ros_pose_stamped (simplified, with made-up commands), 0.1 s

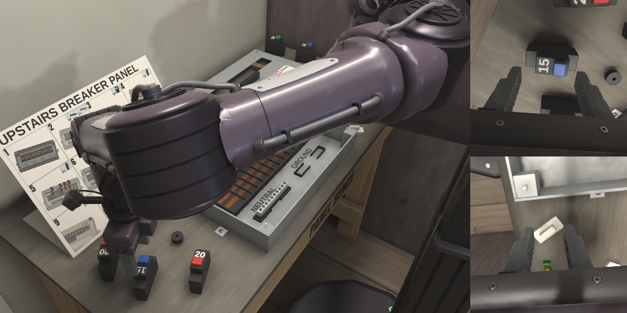R 203 -308 926, 0 1 -100, 98 -19 0, 32. L 443 352 929, 0 0 -100, 32 -95 0, 60. Base. Camera 66 693 1572, 34 -68 -65, -90 -44 -1
right_pose: {position: {x: 0.2026, y: -0.3075, z: 0.9257}, orientation: {x: -0.773, y: -0.635, z: -0.004, w: 0.002}}
right_gripper: {position: 0.0322}
left_pose: {position: {x: 0.4431, y: 0.3522, z: 0.9291}, orientation: {x: 0.987, y: 0.161, z: 0.002, w: 0.001}}
left_gripper: {position: 0.0599}
base: {forward: 0.0000, left: 0.0000, turn_left: 0.000}

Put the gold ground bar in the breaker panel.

right_pose: {position: {x: 0.1889, y: -0.3597, z: 0.9236}, orientation: {x: -0.775, y: -0.632, z: -0.002, w: -0.002}}
left_pose: {position: {x: 0.4432, y: 0.3523, z: 0.9290}, orientation: {x: 0.987, y: 0.161, z: 0.001, w: 0.001}}
base: {forward: 0.0001, left: 0.0000, turn_left: 0.000}
